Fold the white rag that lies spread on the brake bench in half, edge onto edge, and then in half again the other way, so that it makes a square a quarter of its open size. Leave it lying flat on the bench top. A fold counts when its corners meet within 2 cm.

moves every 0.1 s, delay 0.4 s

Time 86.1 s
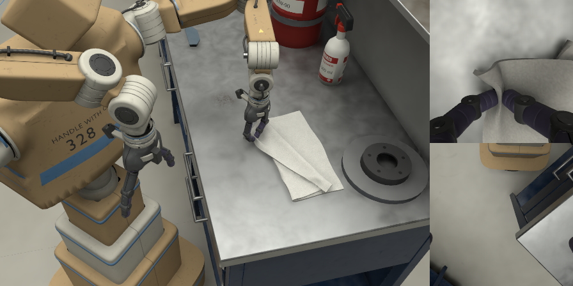C550 R466683378500600500555500584126t500426646i500574647e407597365 L531748470500600500573500568001t500508646i500491647e524654517

L515467507496501499500
L519468508496501499500e491486512
L521470508496501498500e492485508
L520473508496501498500
L515480507497501499500
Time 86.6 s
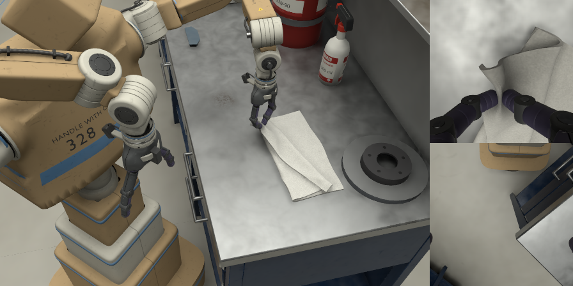C550 R466683378500600500555500584126t500426646i500574647e407597365 L537734472502600492574503567001t500508646i500491647e520650525

L508488504
hold
hold
hold
hold
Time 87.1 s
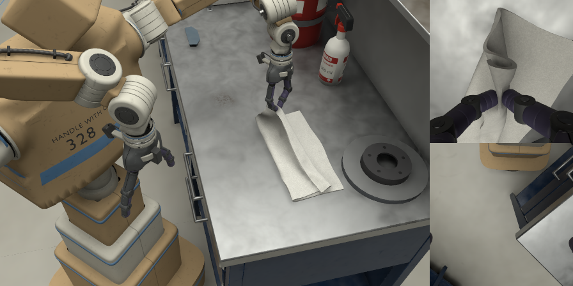C550 R466683378500600500555500584126t500426646i500574647e407597365 L547721476504599485575507565001t500508646i500491647e516645531

hold
hold
hold
hold
hold
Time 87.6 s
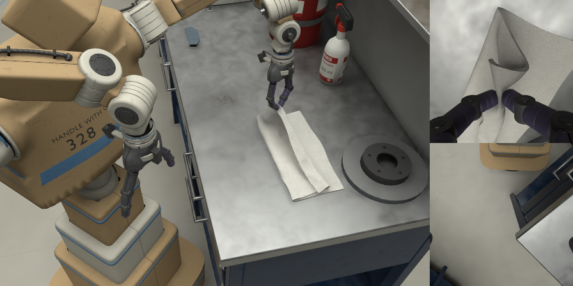C550 R466683378500600500555500584126t500426646i500574647e407597365 L547721476504599485576506565001t500508646i500491647e515645531

hold
L501503507502502500500
L504508515504505500500
L508514519505506501500
L511519519505506501500
L513523516505506500500
L514525512505506500500
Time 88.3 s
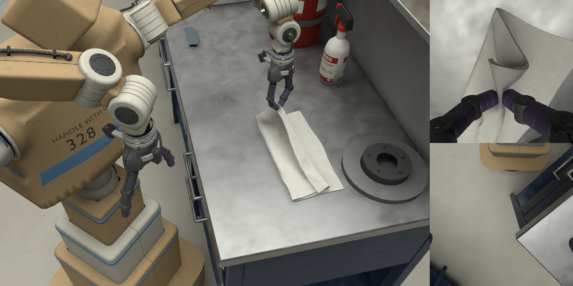C550 R466683378500600500555500584126t500426646i500574647e407597365 L548721478504599487576506564001t500508646i500491647e516645530

L513524509504505500500
L512522508504504500500
L511519507503504499500
L509516506502503499500i500526486
L505509505502498499500t500493496i500515492
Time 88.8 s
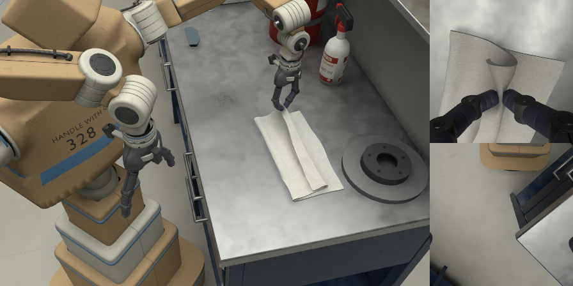C550 R466683378500600500555500584126t500426646i500574647e407597365 L554733487501600495583502556001t500508646i500491647e518649527

L502500503501493499500t500511499i500494498e502498494
L501497502500489500500t500523500i500479499
L500496502500487500500t500525501i500475500
L500497503500485499500t500516501
L499497504500484499500i500491500
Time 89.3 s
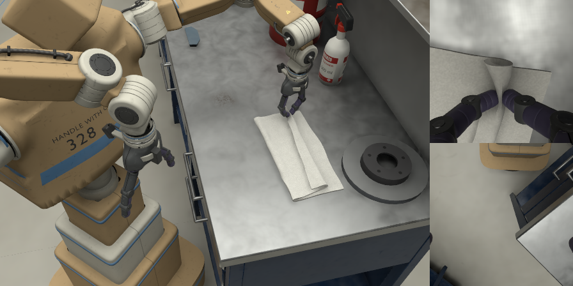C550 R466683378500600500555500584126t500426646i500574647e406597365 L560743491500600500585500552001t500508646i500491647e521652522

L499498504500484500500t500501500
L498498503500485500500t500499500
L494501501500490500500
L491505500
L495505501
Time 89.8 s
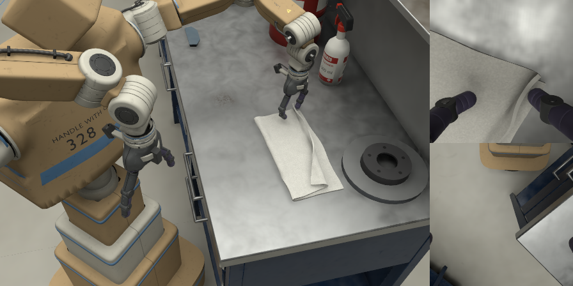C550 R466683378500600500555500584126t500426646i500574647e407597365 L561743492501600500570499572049t500534646i500468647e521652523

L502504502
L511502503
L518499504
L522498505
L523497505500500499500
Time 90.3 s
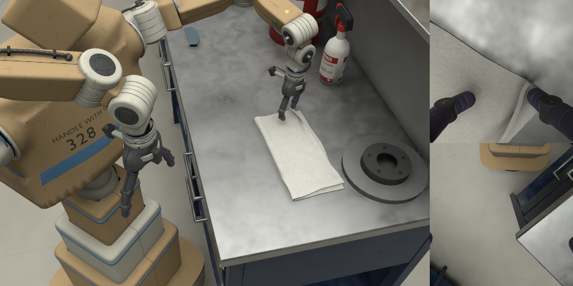C550 R466683378500600500555500584126t500426646i500574647e407597365 L559744493500600501558499581049t500533646i500467646e521654524

L518494504
L512490503t500499500
L505479499t500495499i500507499
L499469494500499499500t500498500i500503500
L494469487499494499500t500493499i500509499
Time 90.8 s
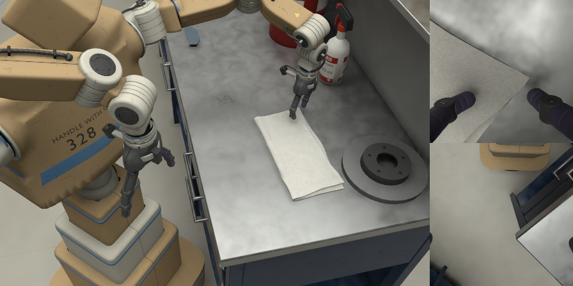C550 R466683378500600500555500584126t500426646i500574647e407597365 L570745496500600500559500581049t500533646i500467646e524655517

L492474483498487499500t500501500i500499500
L491480478497484499500
L491486475497483499500i500497501
L490491471497482499500i500498501
L489494469496482499500e501497494
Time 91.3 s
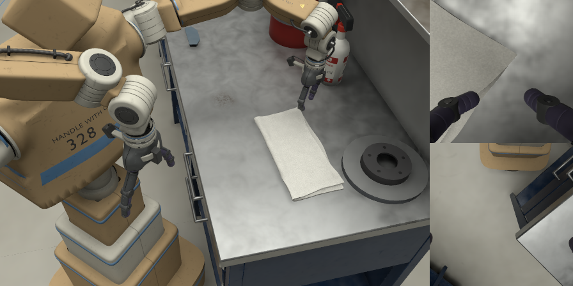C550 R466683378500600500555500584126t500426646i500574647e406597365 L573734494501600499556500583040t500529646i500472646e524650515

L488496469498482500500e502496488
L488497469500482501500e503494480
L490500470501483502500e504497475
L491501471501483502500e505501472
L491503473501482503500e504501470
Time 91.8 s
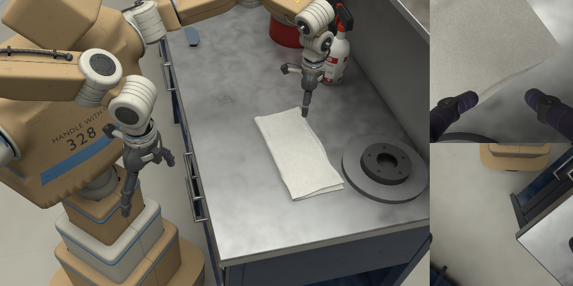C550 R466683378500600500555500584126t500426646i500574647e407597365 L569728480505600495526504596044t500530646i500470647e523647514

L491504474502483503500e502499469
L492503477502485502500e501501472
L492502481501488501500
L495501490501493501500
hold
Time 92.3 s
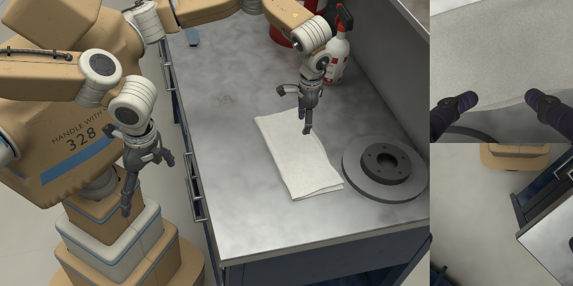C550 R466683378500600500555500584126t500426646i500574647e407597365 L564729464503600498493502600044t500530646i500470647e525646502

hold
hold
L499517500
L500535500499500499500
L501538501499499499500
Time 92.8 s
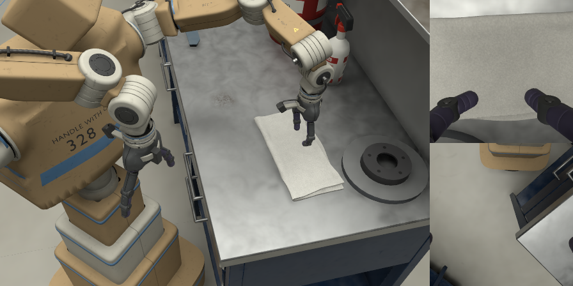C550 R466683378500600500555500584126t500426646i500574647e406597365 L562731456500600501475499597044t500530646i500470647e525646493

L500528501
L499518500
L498510500
L498504500
hold
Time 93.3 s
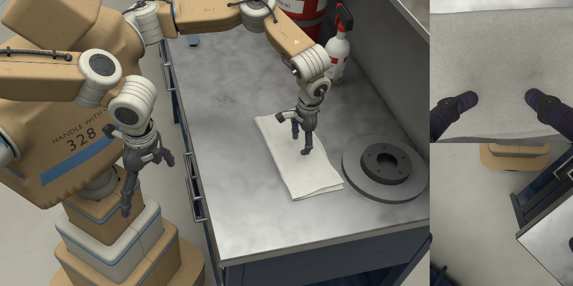C550 R466683378500600500555500584126t500426646i500574647e406598365 L563743456500600500475500597044t500530646i500470647e527653492

hold
Lt500496500i500505500
L498500500
hold
Lt500496500i500505500
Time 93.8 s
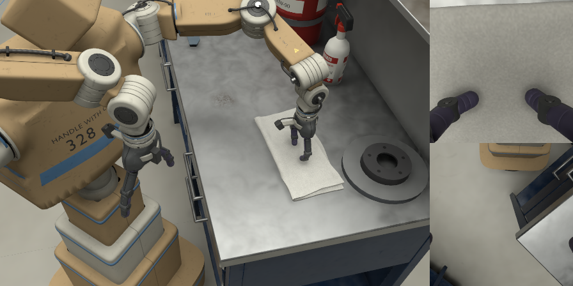C550 R466683378500600500555500584126t500426646i500574647e407597365 L563748456501600500474501597043t500531646i500471646e527657492

L498500501t500496500
Li500504500
Lt500496500i500504500
Lt500496500i500504500
Li500504500
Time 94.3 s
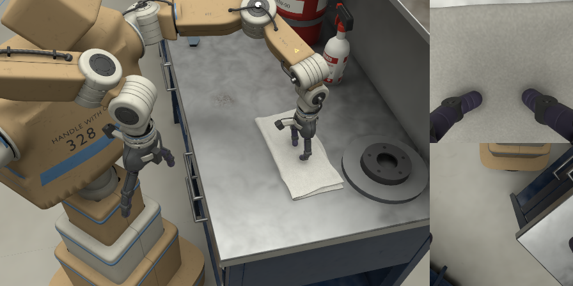C550 R466683378500600500555500584126t500426646i500574647e407598365 L563748456501600500475501597036t500527646i500474646e527657492

Lt500496501i500499501
Lt500496501
Lt500496500
L498501500t500495500
Lt500495500
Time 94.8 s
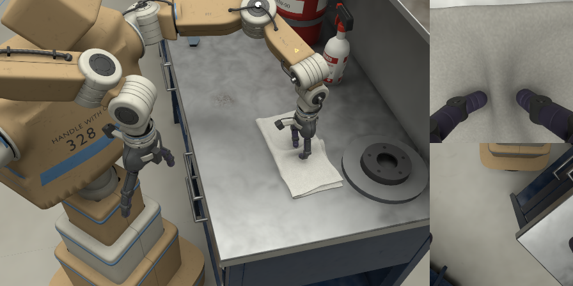C550 R466683378500600500555500584126t500426646i500574647e407598365 L563748456501600500475500597026t500522646i500479646e527657492

L498500500t500495500
Lt500495500
Lt500495500
Lt500495500
Lt500496500
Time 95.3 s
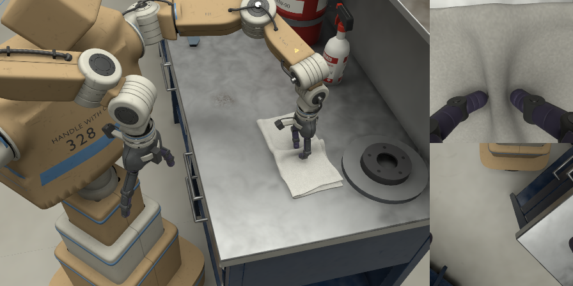C550 R466683378500600500555500584126t500426646i500574647e407598365 L563748456501600500474500597020t500516646i500479646e527657492

Lt500496500
Lt500496500
Lt500496500
Lt500495500
Lt500495500i500499500
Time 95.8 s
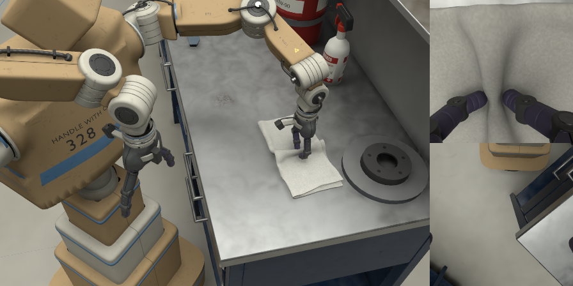C550 R466683378500600500555500584126t500426646i500574647e407598365 L563748456501600500475500597013t500509646i500479646e527657492

Lt500497499i500505499
L498500500t500492495i500515495
Lt500487492i500524491
L498500500t500485491i500525490
Lt500486492
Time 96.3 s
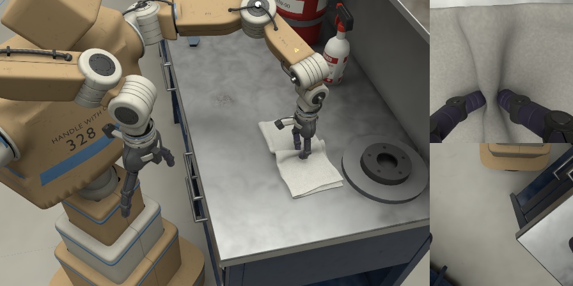C550 R466683378500600500555500584126t500426646i500574647e407598365 L563748456501600500475500597009t500504646i500478647e527657492

Li500523491
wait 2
L500496493502500501500
L502492486504500502500
L502487479506499502500
L502481476506499502500
L501471477504500501500
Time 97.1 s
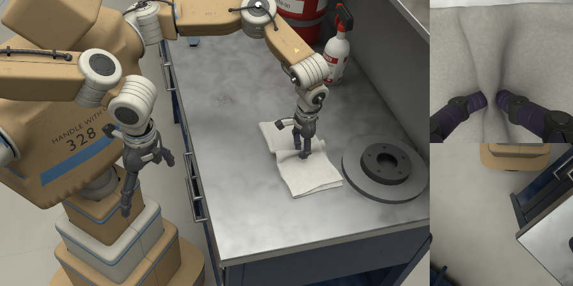C550 R466683378500600500555500584126t500426646i500574647e407598365 L563748456500600500474500597005t500502645i500481645e527657492

L500463482e485488464
L497460489e489479481
L495459495e491476490
L494458498499500499500e493472500
L494458500497500499500e495470509
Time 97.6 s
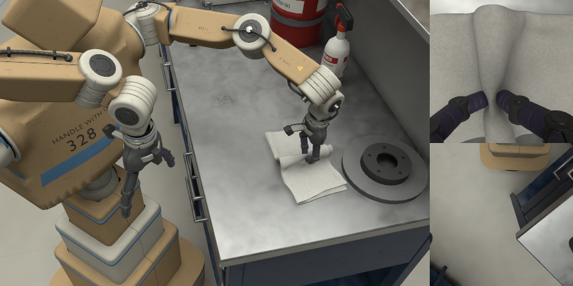C550 R466683378500600500555500584126t500426646i500574647e406597365 L566738445497600508474492596005t500503645i500481645e523656469

L493459503496500499500e495470512
L493459504496500499500
L494465504496499499500
L494474503497499500500
L496486502
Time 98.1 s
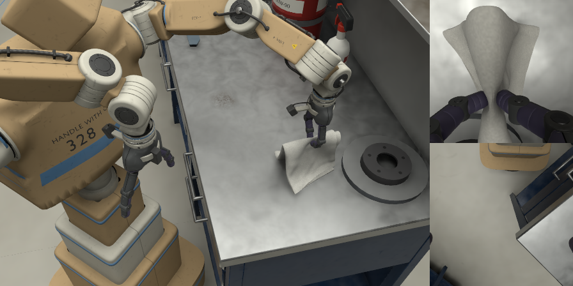C550 R466683378500600500555500584126t500426646i500574647e406597365 L565716442499600505474495596005t500502645i500481645e519641468

hold
hold
L497499500
hold
hold
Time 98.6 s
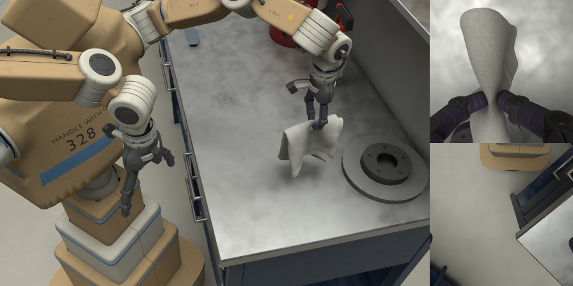C550 R466683378500600500555500584126t500426646i500574647e407597365 L563703443500600499473500596005t500502645i500481645e516631473

L497499501
hold
L497499501
hold
hold
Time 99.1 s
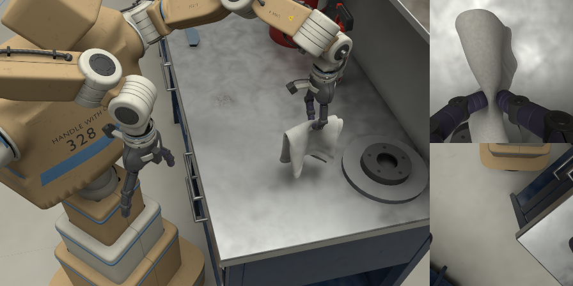C550 R466683378500600500555500584126t500426646i500574647e407597365 L563703443499600500473500596005t500502645i500481645e516631473

hold
hold
hold
hold
hold
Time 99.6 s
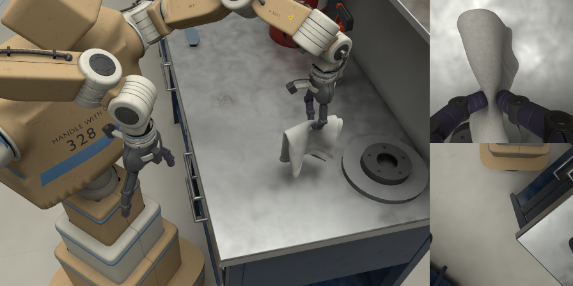C550 R466683378500600500555500584126t500426646i500574647e406597365 L563703443499600500473500596005t500502645i500481645e516631473

hold
hold
hold
hold
hold
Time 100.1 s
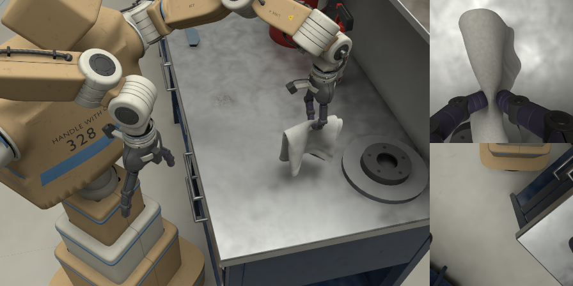C550 R466683378500600500555500584126t500426646i500574647e406597365 L563703443499600500473500596005t500502645i500481645e516631473

hold
hold
hold
hold
hold
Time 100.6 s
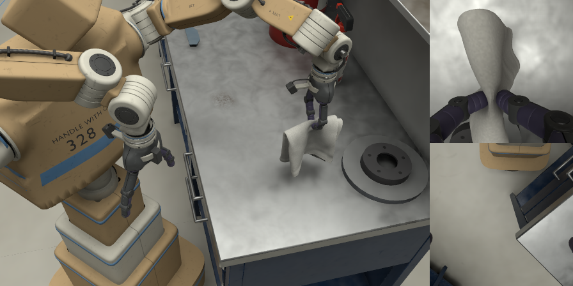C550 R466683378500600500555500584126t500426646i500574647e406597365 L563703443499600500473500596005t500502645i500481645e516631473

hold
hold
hold
hold
hold
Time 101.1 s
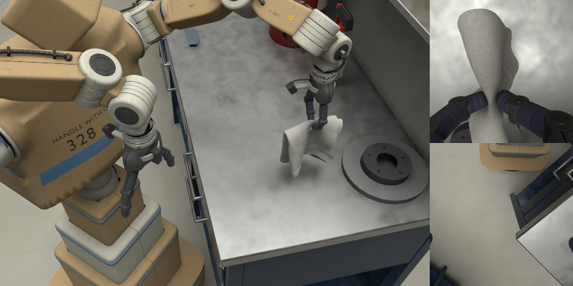C550 R466683378500600500555500584126t500426646i500574647e407597365 L563703443499600500473500596005t500502645i500481645e516631473

hold
hold
hold
hold
hold
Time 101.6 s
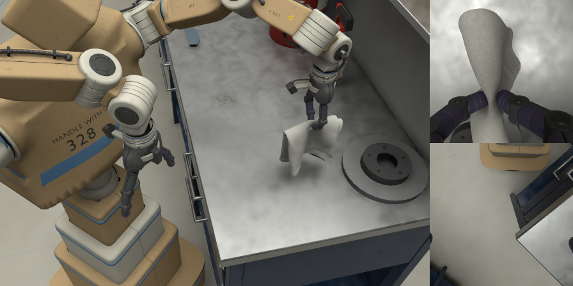C550 R466683378500600500555500584126t500426646i500574647e406597365 L563703443499600500473500596005t500502645i500481645e516631473

hold
L495505508499500499500
L493512517497501499500e510498539
L491517525495501498500
L490519529494501498500
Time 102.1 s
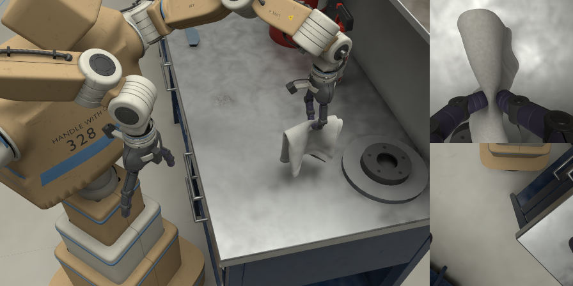C550 R466683378500600500555500584126t500426646i500574647e407597365 L563703443499600500473500596005t500502645i500481645e516631473

L490520530494501498500
L489519531495501499500
L489518531497500499500
L489517532498500499500
L489516532498501500500
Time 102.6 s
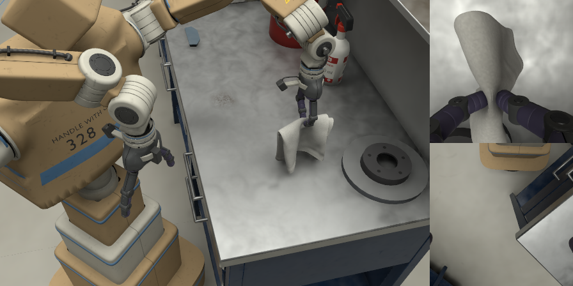C550 R466683378500600500555500584126t500426646i500574647e407597365 L560712455502600493475508596005t500502645i500481646e520631495

L489516533498501500500
L489517533498500500500
L489518532
L489518532499501500500
L490517532499501500500
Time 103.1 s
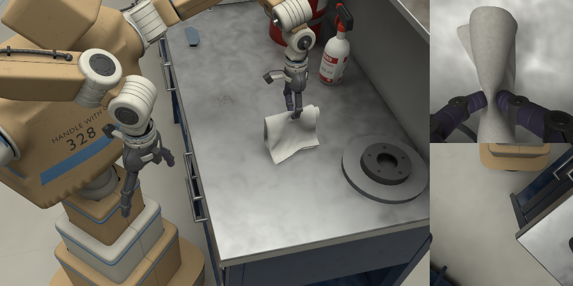C550 R466683378500600500555500584126t500426646i500574647e407597365 L555722471504599487476514596005t500502645i500481646e519639519

L490516532498500499500
L489516532e483527528
L489515533499501500500
L490513533
L491510530501500500500
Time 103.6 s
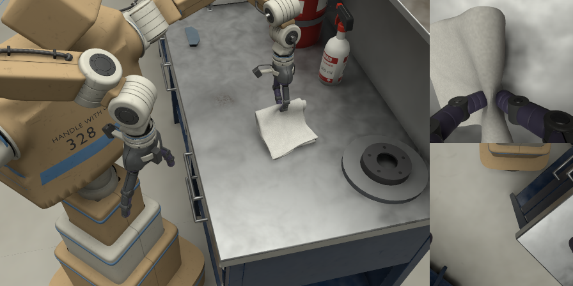C550 R466683378500600500555500584126t500426646i500574647e407597365 L550732489504599484477517596005t500502645i500481646e512649537

L490509528502500500500
L491507524503501500500
L493504519
L496501511
hold
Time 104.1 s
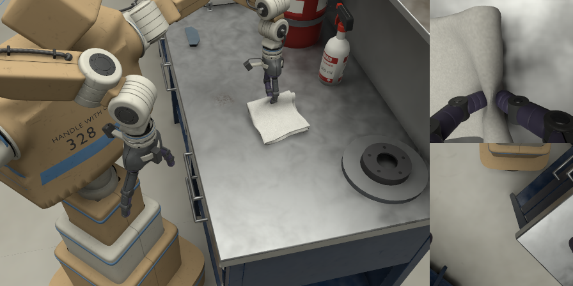C550 R466683378500600500555500584126t500426646i500574647e406598365 L545740506504598482478518596005t500502645i500481646e502662550

hold
hold
hold
hold
L499498500
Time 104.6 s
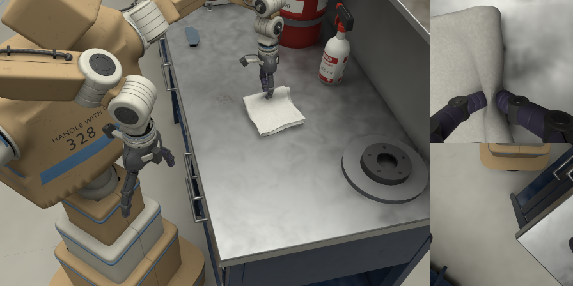C550 R466683378500600500555500584126t500426646i500574647e407598365 L543742513504599484478516596005t500502645i500481646e498666554

L500498499
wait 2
L498498500
L498498501499500500500
L497500503494500499500
L496502506488501497500
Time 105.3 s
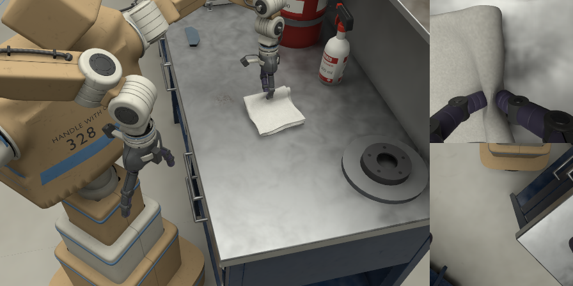C550 R466683378500600500555500584126t500426646i500574647e407598365 L543742513504599485478516596005t500502645i500481646e498666553

L496503508485502496500e475515515
L496503508485502497500e477508512
L496503508486502497500e481506509
L496503507485502497500e483504508
L496503507485502497500
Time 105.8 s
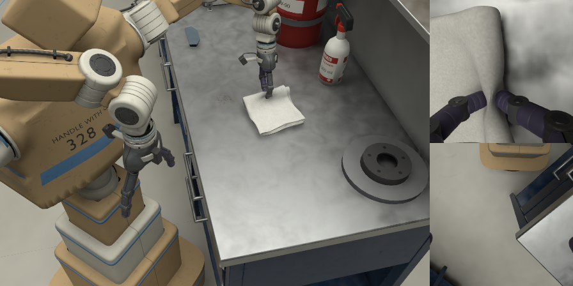C550 R466683378500600500555500584126t500426646i500574647e407598365 L542743515506596473480528594004t500502645i500481646e493670556

L496503508485501497500
L496503508485501497500
L496503507486502497500
L497501504491501497500
hold
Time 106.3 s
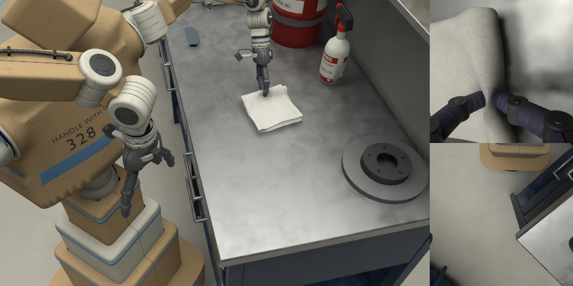C550 R466683378500600500555500584126t500426646i500574647e407598365 L541746518510585448485553583004t500501644i500480646e483674561

hold
hold
L498499502497496499500
L498499505494492499500
L498500507493490498500
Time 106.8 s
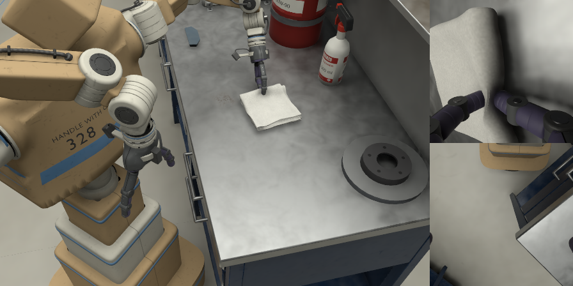C550 R466683378500600500555500584126t500426646i500574647e407598365 L540747520512574434489567574004t500501644i500480646e479675562

L499500507493490498500
L498499506493489498500
L498499505494490498500
L499499503496494498500
hold
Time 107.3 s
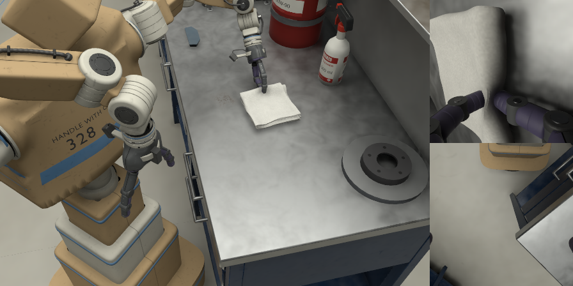C550 R466683378500600500555500584126t500426646i500574647e407598365 L541747522521569430482573566004t500500644i500480646e474678564

hold
hold
L498497500502500501500t500489494
L498496500503500502500t500499498i500516494
L498495500504500502500t500519502i500499498
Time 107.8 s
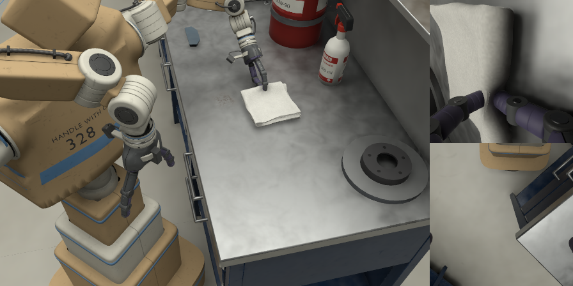C550 R466683378500600500555500584126t500426646i500574647e407598365 L541747524531563429477578558004t500500644i500480646e467683564

L498495501505500502500t500532502i500487500
L498494502506500502500t500532502i500483501
L498494503506500502500
L497495504506500503500t500516501i500494501
L496496505507500503500t500514501i500499500
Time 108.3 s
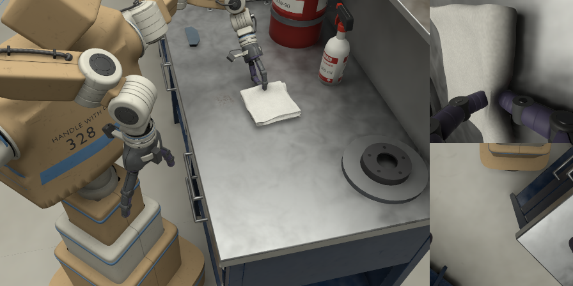C550 R466683378500600500555500584126t500426646i500574647e407598365 L541747525529567432475574562013t500511645i500481645e467682564

L496496506507500503500t500513501e504497500
L495494507507500503500t500511501e503496500
L494490509508500504500t500509501e504488501
L494485511510500504500e506478503
L495477508513501505500t500496500e510474501
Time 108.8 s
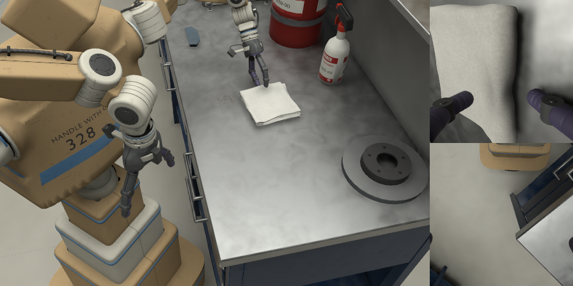C550 R466683378500600500555500584126t500426646i500574647e407598365 L540744527526576440472565570051t500533645i500465647e468678565

L497471505514500506500t500493500e515471500
L498465501515500506500t500493500e518472496
L499463499515500507500t500496500e524470492
L500466498514500506500t500498500e522464491
L500472496511500505500e519463489
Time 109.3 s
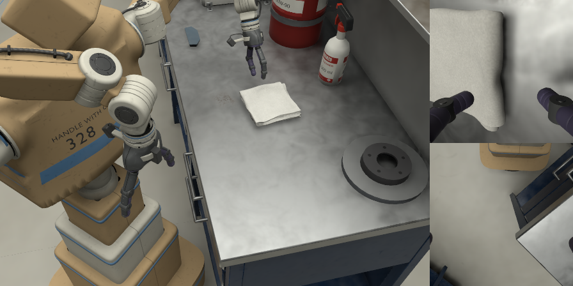C550 R466683378500600500555500584126t500426646i500574647e407598365 L538737532519588456467548581058t500541646i500466647e470671566

L499476495510501505500e518465487
L499479496509501505500e517469486
L499485497508500504500e514476487
L499492498e508488492
L499496499
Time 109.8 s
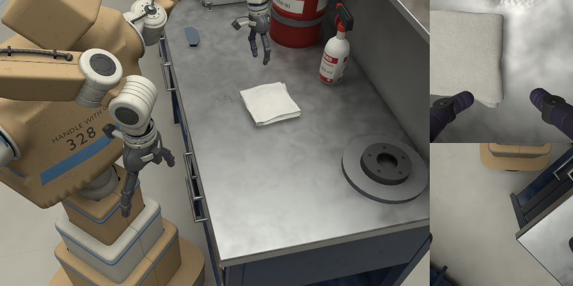C550 R466683378500600500555500584126t500426646i500574647e407598365 L538720533510597478463524590053t500535646i500466647e479653563

hold
hold
hold
hold
hold
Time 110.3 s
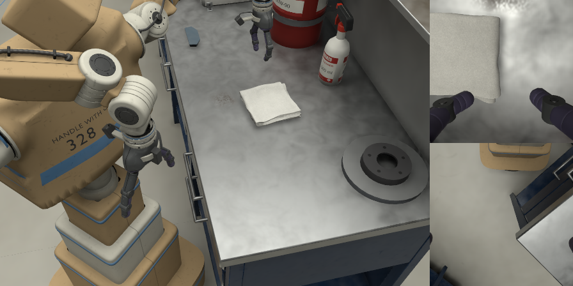C550 R466683378500600500555500584126t500426646i500574647e407598365 L538715532505599487462514592053t500535646i500466647e485642558

hold
hold
hold
hold
hold
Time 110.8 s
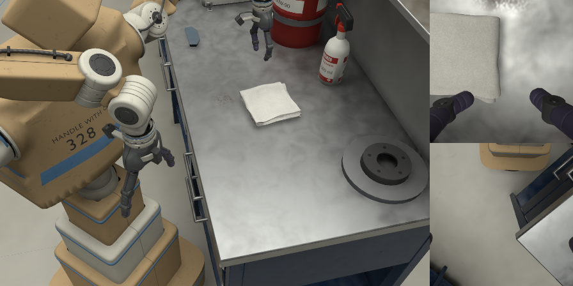C550 R466683378500600500555500584126t500426646i500574647e407598365 L538715532505599487462514592053t500535646i500466647e485643558

hold
hold
hold
hold
hold
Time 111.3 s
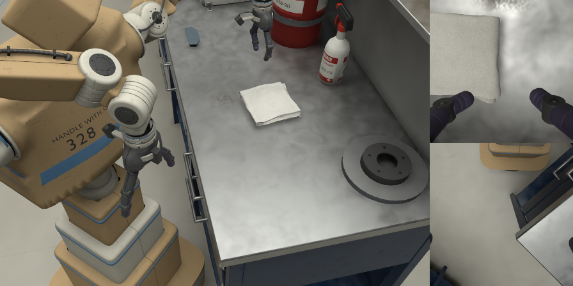C550 R466683378500600500555500584126t500426646i500574647e407598365 L538715532505599487462514592053t500535646i500466647e485643558

done
